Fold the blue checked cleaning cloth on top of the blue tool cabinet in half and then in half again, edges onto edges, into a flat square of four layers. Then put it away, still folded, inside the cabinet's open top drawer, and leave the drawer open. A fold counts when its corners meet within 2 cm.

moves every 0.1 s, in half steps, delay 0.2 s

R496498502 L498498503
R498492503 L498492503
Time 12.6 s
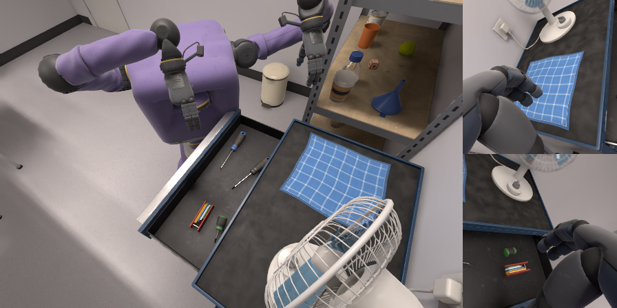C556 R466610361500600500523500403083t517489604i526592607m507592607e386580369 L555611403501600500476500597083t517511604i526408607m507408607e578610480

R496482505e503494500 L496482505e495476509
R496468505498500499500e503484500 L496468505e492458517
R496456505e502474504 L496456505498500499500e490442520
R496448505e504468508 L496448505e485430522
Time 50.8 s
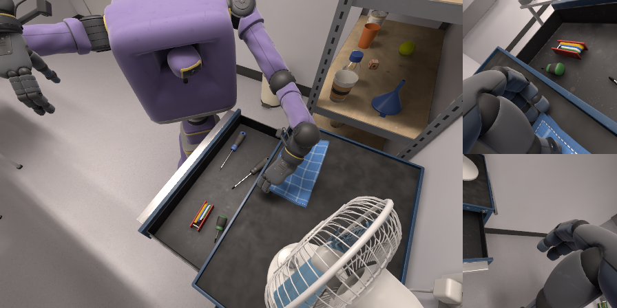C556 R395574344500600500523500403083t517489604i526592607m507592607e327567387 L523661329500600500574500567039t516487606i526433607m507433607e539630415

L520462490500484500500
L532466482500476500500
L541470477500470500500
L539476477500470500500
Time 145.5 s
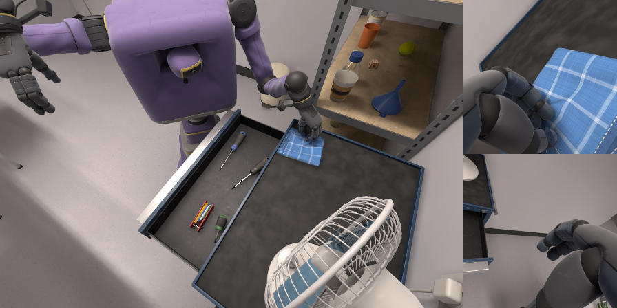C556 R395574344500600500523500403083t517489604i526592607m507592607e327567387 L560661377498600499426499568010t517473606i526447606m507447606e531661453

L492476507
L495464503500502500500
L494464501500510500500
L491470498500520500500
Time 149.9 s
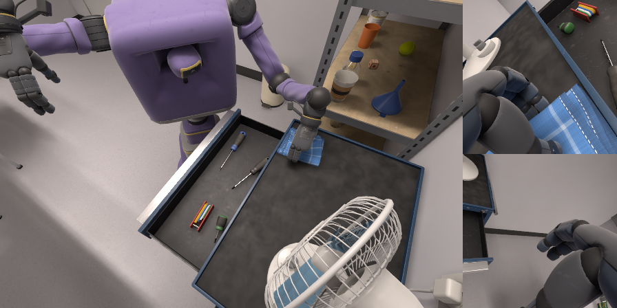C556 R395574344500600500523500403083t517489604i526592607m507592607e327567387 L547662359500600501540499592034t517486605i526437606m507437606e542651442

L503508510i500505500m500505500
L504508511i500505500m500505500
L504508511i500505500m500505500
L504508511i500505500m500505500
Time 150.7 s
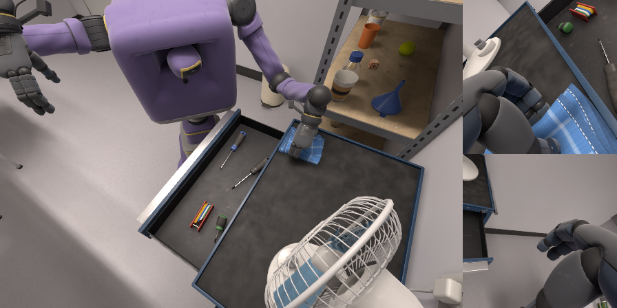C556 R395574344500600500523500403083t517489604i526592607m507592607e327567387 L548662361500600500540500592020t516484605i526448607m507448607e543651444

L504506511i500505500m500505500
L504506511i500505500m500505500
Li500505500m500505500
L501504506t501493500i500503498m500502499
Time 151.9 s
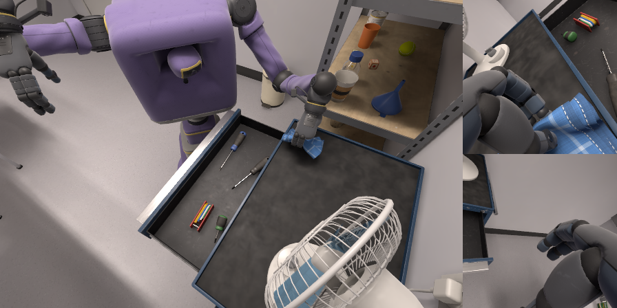C556 R395573344500600500523500403083t517489604i526592607m507592607e327567387 L548648362499600500540500592000t516476605i526461606m507460606e546646438

L472426478e535446469
L475432480i500519487e535444474
L480444484e527452478
L486458489e512468481
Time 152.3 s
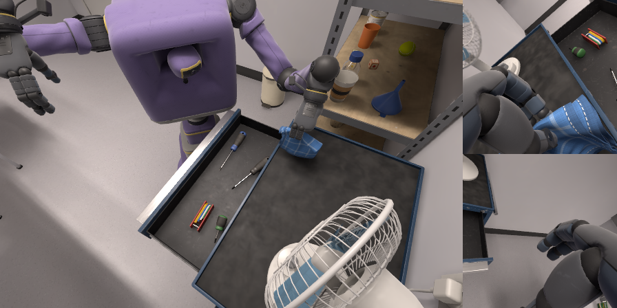C556 R395574344500600500523500403083t517489604i526592607m507592607e327567387 L543634357500600501540499592000t517475605i526460606m507460606e550639432

L491478495
hold
hold
hold
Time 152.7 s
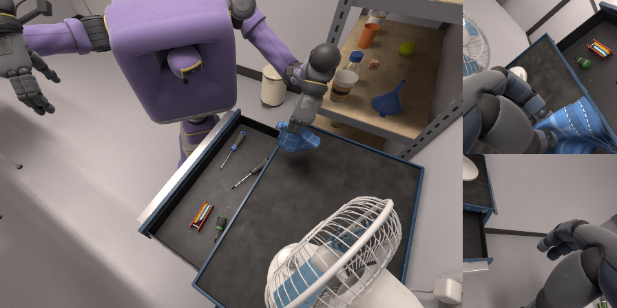C556 R395574344500600500523500403083t517489604i526592607m507592607e327567387 L540625354500600500540500592000t517475605i526460606m507460606e553631428

L500498503
hold
hold
hold
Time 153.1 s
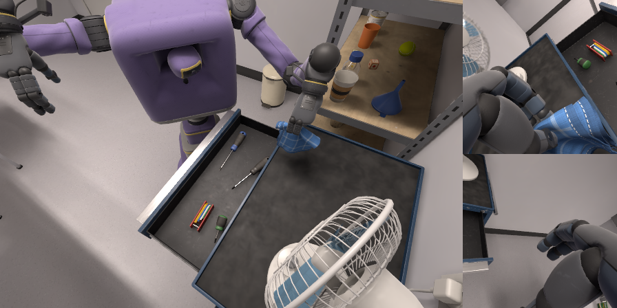C556 R395574344500600500523500403083t517489604i526592607m507592607e327567387 L540625354500600500540500592000t517475605i526460606m507460606e553631428

hold
hold
hold
hold
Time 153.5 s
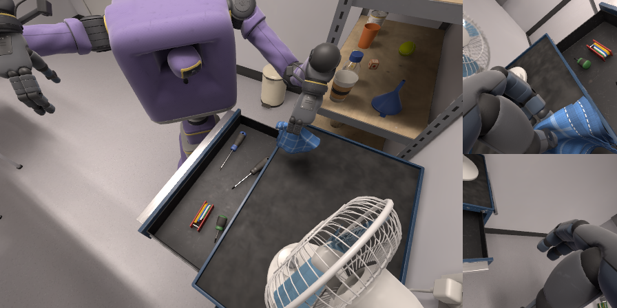C556 R395574344500600500523500403083t517489604i526592607m507592607e327567387 L540625354500600500540500592000t517475605i526460606m507460606e553631428

hold
hold
hold
hold
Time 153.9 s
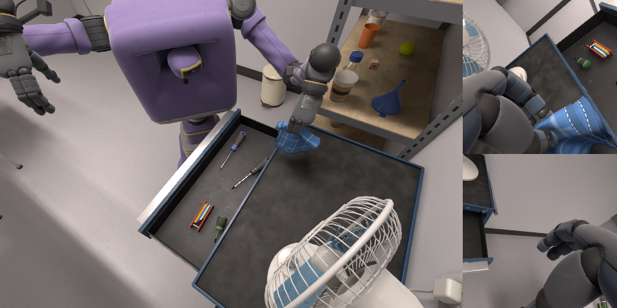C556 R395574344500600500523500403083t517489604i526592607m507592607e327567387 L540625354500600500540500592000t517475605i526460606m507460606e553631428

hold
hold
hold
hold
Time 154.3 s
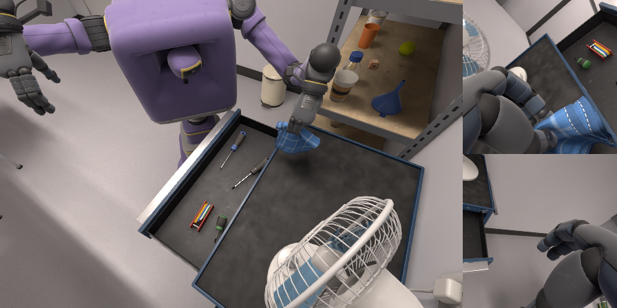C556 R395574344500600500523500403083t517489604i526592607m507592607e327567387 L540625354500600500540500592000t517475605i526460606m507460606e553631428

L476498511500502500500e508496509
L451502523500504500500e509502515
L428504533500506500500e506506515
L412506538502508501500e503510510
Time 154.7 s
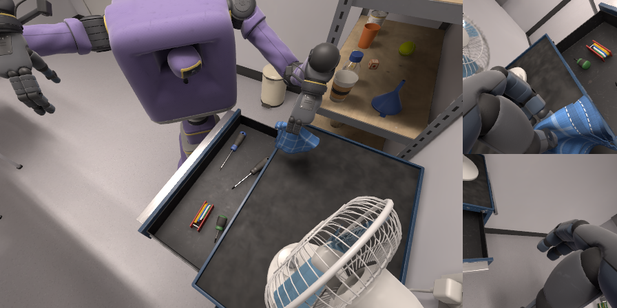C556 R395574344500600500523500403083t517489604i526592607m507592607e327567387 L538625355500600500540500591000t517475605i526460606m507460606e554631429

L401506542502508501500e493512502
L400506543502508501500e496506499
L400512543500508500500e490508497
L403520543500508500500
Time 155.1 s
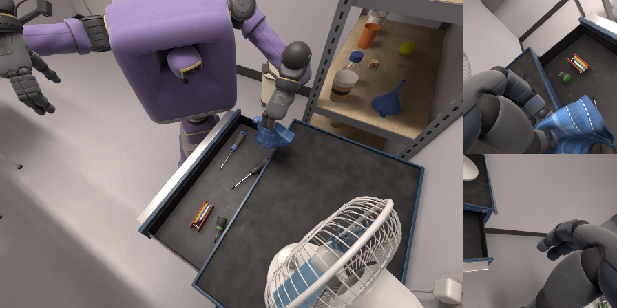C556 R395574344500600500523500403083t517489604i526592607m507592607e327567387 L520627362500600500545500589000t517475605i526460606m507460606e554633431

L413538533500508503500
L430556524
L453574514500502500500
L475582506500502500500
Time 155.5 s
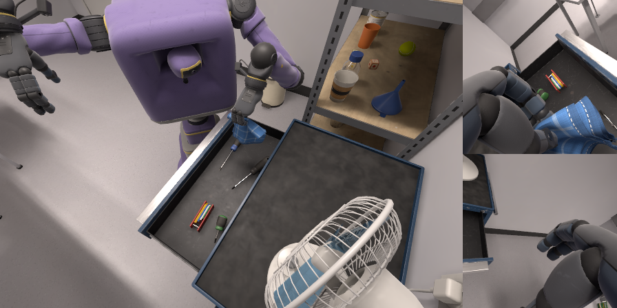C556 R395574344500600500523500403083t517489604i526592607m507592607e327567387 L499632370500600500550500587000t517475605i526460606m507460606e550637431

L487584497
L487580490
L483564479
L478544470
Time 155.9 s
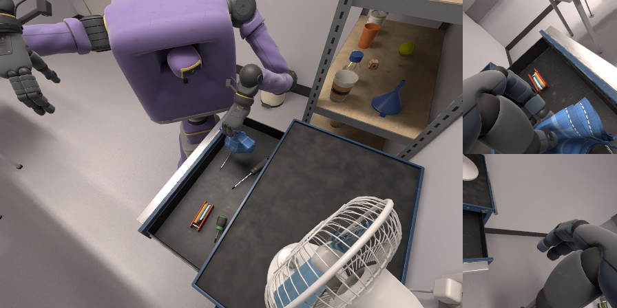C556 R395574344500600500523500403083t517489604i526592607m507592607e327567387 L492652371500600501551500586000t517475605i526460606m507460606e546647440

L473530461
L472522455
L472520455
L472520458
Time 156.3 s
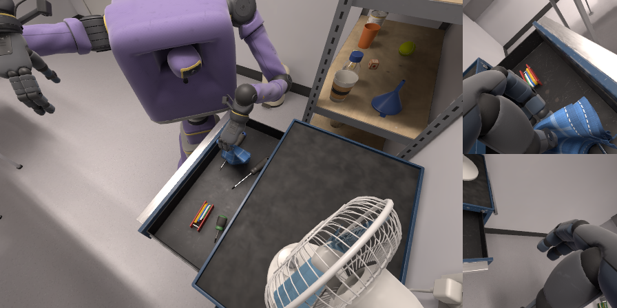C556 R395574344500600500523500403083t517489604i526592607m507592607e327567387 L487661365500600501551500586000t517475605i526460606m507460606e541649437

L473520461499498502500
L477520461496498502500
L478522463496500502500
L480524467496500502500
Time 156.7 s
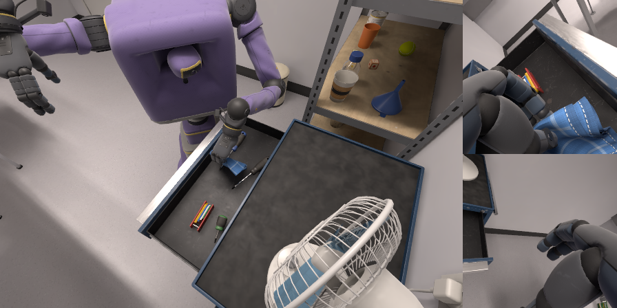C556 R395574344500600500523500403083t517489604i526592607m507592607e327567387 L480666354499600500551500586000t517475605i526460606m507460606e533649430

L479524468496500502500
L480524467495500503500
L480526467
L481528470496498502500
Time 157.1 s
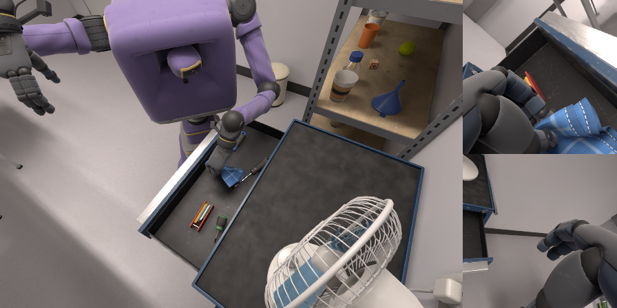C556 R395574344500600500523500403083t517489604i526592607m507592607e327567387 L476671347498600498551503586000t517475605i526460606m507460606e529649427

L484528472494498501500
L487528477496500502500
L488528480496500502500
L489528481496500502500
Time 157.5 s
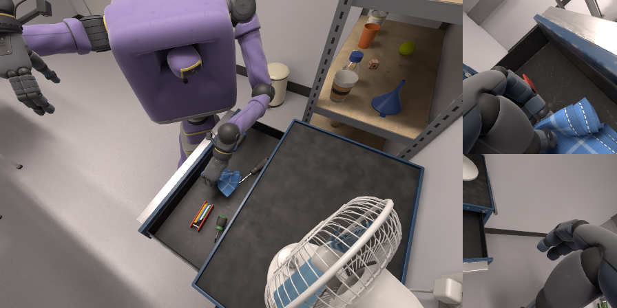C556 R395574344500600500523500403083t517489604i526592607m507592607e327567387 L472678339497600495551506586000t517475605i526460606m507460606e523649424

L488528483496500502500
L491524485496500502500
L496512492
L498502499
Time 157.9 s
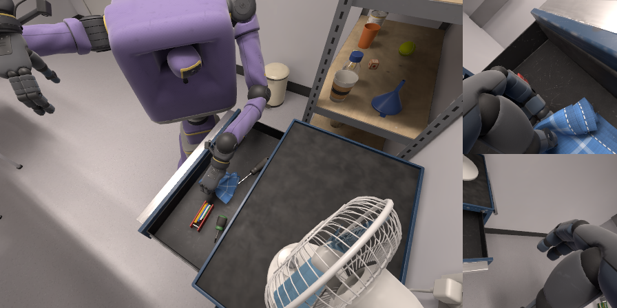C556 R395574344500600500523500403083t517489604i526592607m507592607e327567387 L468685334495600493551509586000t517475605i526460606m507460606e518649423

hold
hold
L502498501t503470488
L501496498t503474491i500513491m500506496
Lt501488497i500498497m500494499
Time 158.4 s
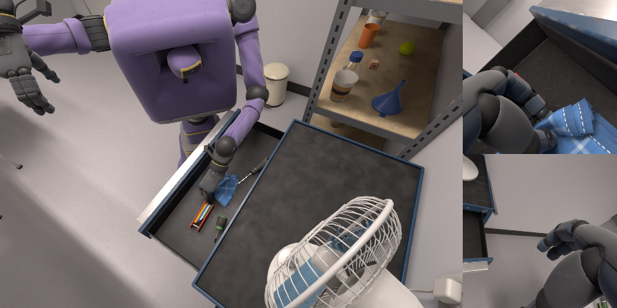C556 R395574344500600500523500403083t517489604i526592607m507592607e327567387 L468687333495600492551510586000t517475605i526460606m507460606e518649422

L498496499t500499500i500485500m500488500
L498496499t500503500i500484500m500484500
L498494499t500506501i500485500m500485500
L498496499i500492500m500493500
